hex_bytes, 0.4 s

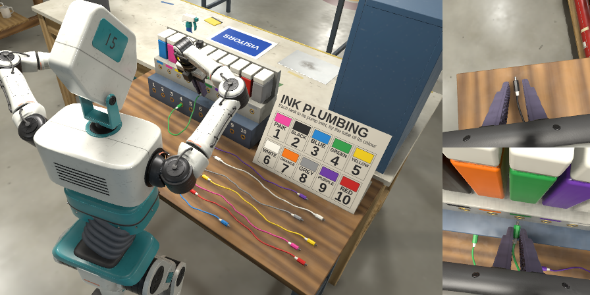R -49 910 1299, 23 93 30, 79 0 -61, 13. L -539 1012 1355, -31 93 22, 59 1 80, 26. Base. Camera 1071, 2 69 73, 100 -3 0

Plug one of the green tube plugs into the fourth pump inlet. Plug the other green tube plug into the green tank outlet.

82581781F800800800FFF7FE80280B800800800CC5800800800
